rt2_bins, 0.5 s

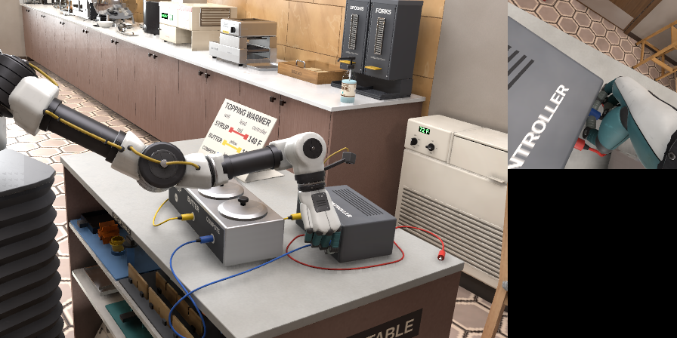R 462 -660 29, 20 19 -96, -46 -85 -26, 3, tips 18 34 106, 18 58 108, 6 45 62, -10 43 56, -22 41 51. Base. Camera -532 -1242 600, 74 58 -33, 63 -77 5

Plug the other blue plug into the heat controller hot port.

0 130 126 128 123 118 125 255 128 128 128 128 128 128 128 128 128 128 128 128 128 128 128 128 128 128
